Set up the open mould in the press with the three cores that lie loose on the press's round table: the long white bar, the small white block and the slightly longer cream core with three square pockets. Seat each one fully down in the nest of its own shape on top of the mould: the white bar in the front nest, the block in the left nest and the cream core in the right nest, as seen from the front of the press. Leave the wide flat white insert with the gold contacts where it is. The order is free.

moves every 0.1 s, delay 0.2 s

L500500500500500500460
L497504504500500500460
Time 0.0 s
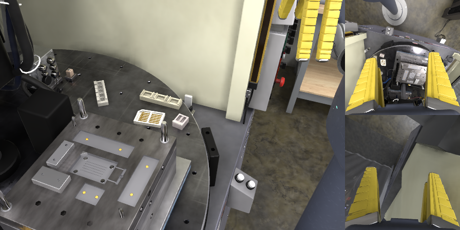C543 R540601566500600500496500400110e622547540 L554570372500600500496500400110e565547294

L492510511500500500460
L487517520500501501500
L483522528500502503500
L480526533501502505460
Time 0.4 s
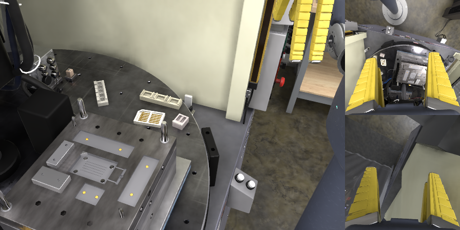C543 R540601566500600500496500400110e622547540 L552573375500600500496500400108e563548296

L478529536501503506462
L477530537501504507500
L477529537501504508500
L477529537502504508500
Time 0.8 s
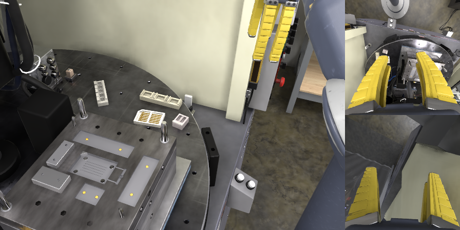C543 R540601566500600500496500400110e622546540 L544584388494600500492500400066e552552306

L477531537502504508500
L476531536502504508500
L476529536502504508500
L475529536502504508500e482518528
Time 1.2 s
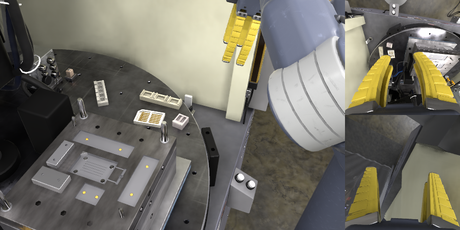C543 R540601566500600500496500400110e622546540 L533598406482598502486500401055e543557319

L475530537502504508500e482520529
L476531538502504508500
L477531539502504508500
L478530538502504508500
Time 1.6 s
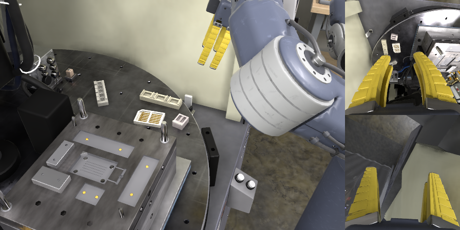C543 R540601566500600500496500400110e622546540 L522611422472596505480500402055e535564331

L477530537503504508500
L476530537503505508500
L476531536503505508500e489525527
L477533534503504508500e489528525
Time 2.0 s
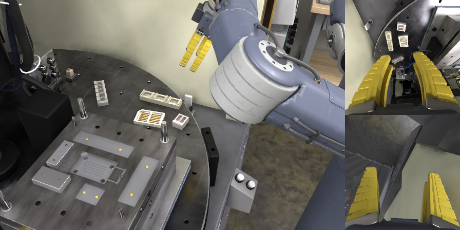C543 R540601566500600500496500400110e622546540 L512625438462592510474500403055e530572345

L478535533503504508500e491529524
L478537530503504508500e491530522
L478539527503504507500
L479542522503503506500
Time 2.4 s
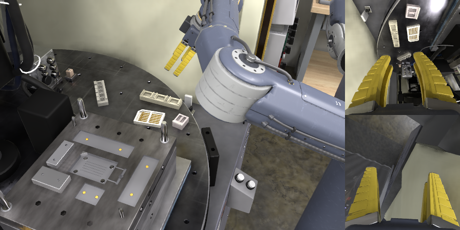C543 R540601566500600500496500400110e622546540 L503640453453587516468500405055e526584357

L480543517502503505500
L484540512501502504500
L487534507
L491525504e496522503
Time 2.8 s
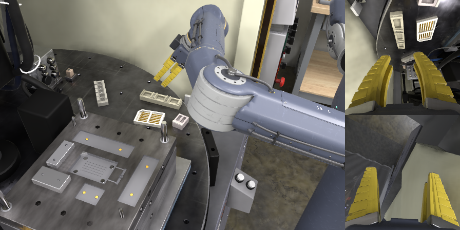C543 R540601566500600500496500400110e622546540 L494658462448583520464500407055e523597364

L495517502
L497510501
hold
hold
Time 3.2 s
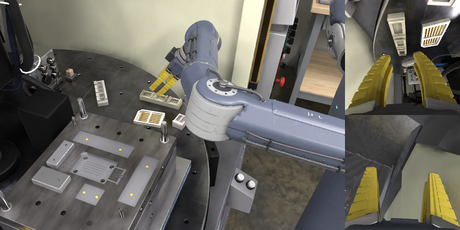C543 R540601566500600500496500400110e622547540 L491668464447582520464499407055e521606367

L500501500
L498507501
L495514503
L494519504
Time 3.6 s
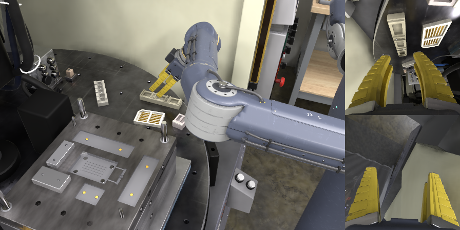C543 R540601566500600500496500400110e622547540 L491669464447582521464500407055e521607367

L494521504
L495519503
L496516503
L497512502
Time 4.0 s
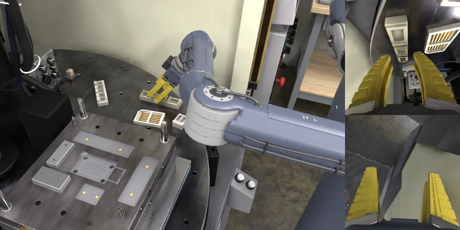C543 R540601566500600500496500400110e622547540 L488677466447582520464499407055e521612369

L498509501
L499504500
hold
L500499500501500500470
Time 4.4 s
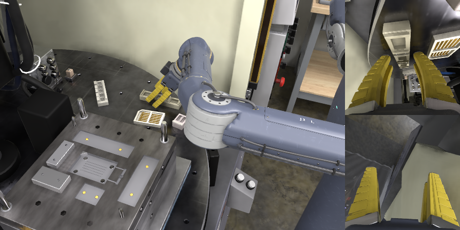C543 R540601566500600500496500400110e622547540 L487682467447582520464499407055e521616370

hold
L500500500500500500500
L500500500
hold
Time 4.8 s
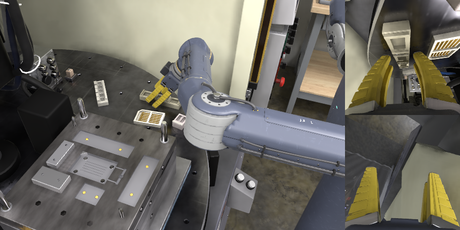C543 R540601566500600500496500400110e622547540 L487682467447582521464500407051e521616370

hold
hold
hold
L499500500500500500492
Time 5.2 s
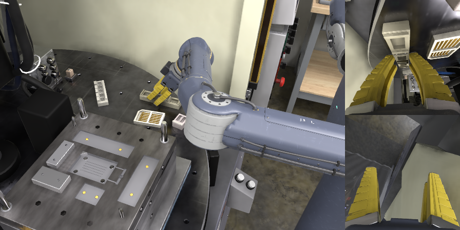C543 R540601566500600500496500400110e622547540 L487681467447582521464500407031e521616370

L499493501
L499484501
L496473502500500500504e501486500
L491467503e502484501
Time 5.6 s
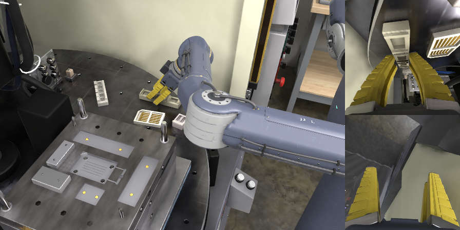C543 R540601566500600500496500400110e622547540 L486679467447582521464500407031e521615370

L485465504e503483503
L482468505
L484473506
L489481505
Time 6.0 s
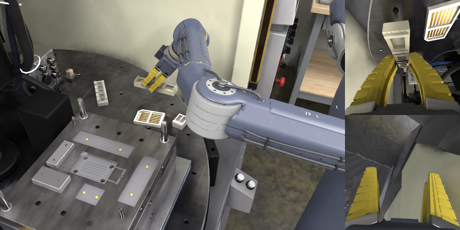C543 R540601566500600500496500400110e622547540 L482666468447582521464500407031e522609370

L495490503
hold
L500500500
hold
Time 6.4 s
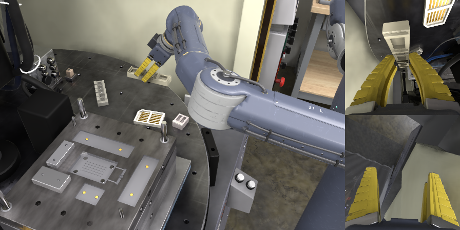C543 R540601566500600500496500400110e622547540 L478659470447582521464500407031e523605373

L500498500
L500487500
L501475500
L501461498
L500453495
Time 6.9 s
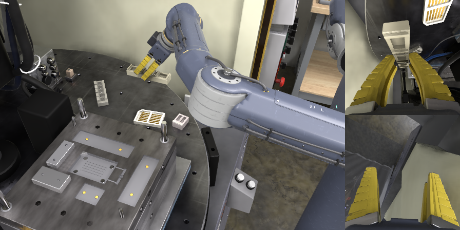C543 R540601566500600500496500400110e622547540 L478656470447582521464500407031e523603373

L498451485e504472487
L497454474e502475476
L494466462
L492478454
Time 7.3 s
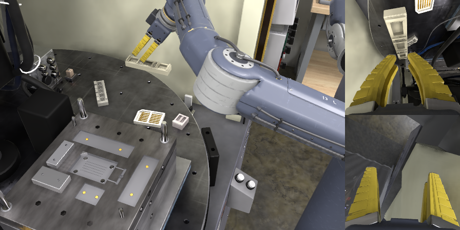C543 R540601566500600500495500400110e622547540 L477636465447582521464500407026e526592370

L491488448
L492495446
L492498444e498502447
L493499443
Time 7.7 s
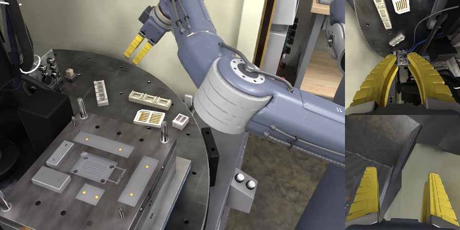C543 R540601566500600500496500400110e623547540 L474627445446582521464500407026e525584351

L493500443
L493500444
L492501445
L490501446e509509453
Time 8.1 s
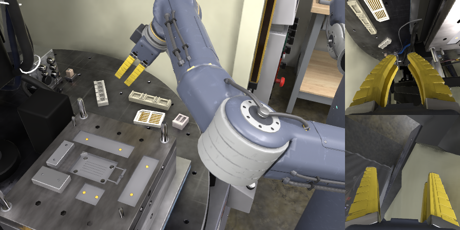C543 R540601566500600500496500400110e623547540 L471626420446582521464500407026e525585328

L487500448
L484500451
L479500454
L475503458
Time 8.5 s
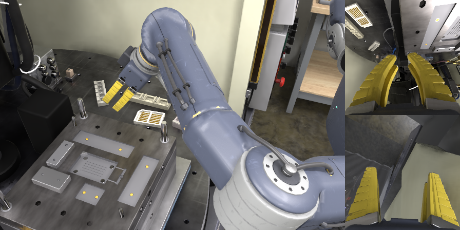C543 R540601566500600500496500400110e623547540 L467627400447582521463500407026e529588307

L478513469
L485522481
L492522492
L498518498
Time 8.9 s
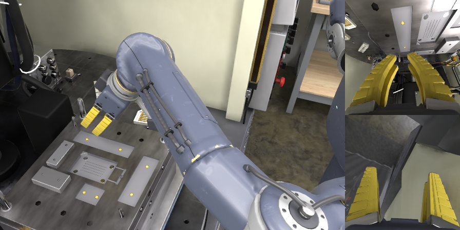C543 R540601566500600500496500400110e623547540 L457630381447582521463500407026e533592296

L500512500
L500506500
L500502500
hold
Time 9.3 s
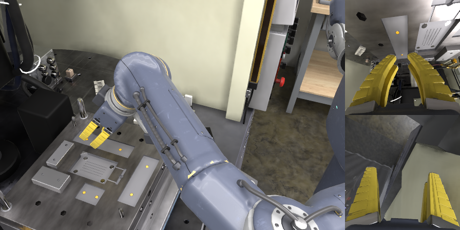C543 R540601566500600500496500400110e622547540 L456637380447582521464500407026e532597294

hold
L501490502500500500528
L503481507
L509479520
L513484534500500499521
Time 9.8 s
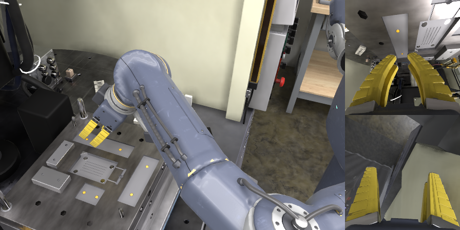C543 R540601566500600500496500400110e622547540 L456634380447582521464500407026e532596294

L517491544
L520497548499500498500e489492536
L520500548499500497500
L520501548499500497500
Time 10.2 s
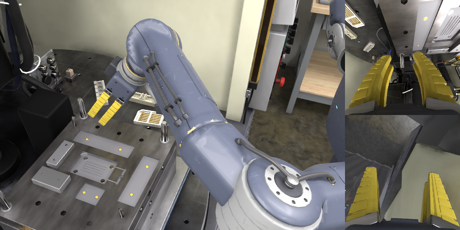C543 R540601566500600500495500400110e622546540 L463629396448583521464500407055e530590304

L521500549499500497500
L522499549499499497500
L522500550499499498500
L521501550499500498500
